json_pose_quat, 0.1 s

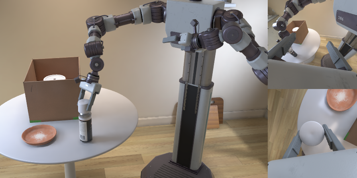R 601 -306 200, 42 -6 -91, -14 -99 0, 63. L 344 41 534, -34 -88 -33, -79 46 -40, 104. Camera 1520 605 905, -75 -50 -42, -56 83 3
{"right": {"position": [0.601, -0.306, 0.200], "rotation": [0.014, 0.974, -0.069, 0.216], "gripper": 0.063}, "left": {"position": [0.344, 0.041, 0.534], "rotation": [0.396, 0.302, -0.757, 0.423], "gripper": 0.104}}

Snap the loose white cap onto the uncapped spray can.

{"right": {"position": [0.601, -0.306, 0.185], "rotation": [0.015, 0.974, -0.069, 0.218], "gripper": 0.050}, "left": {"rotation": [0.395, 0.301, -0.757, 0.423]}}
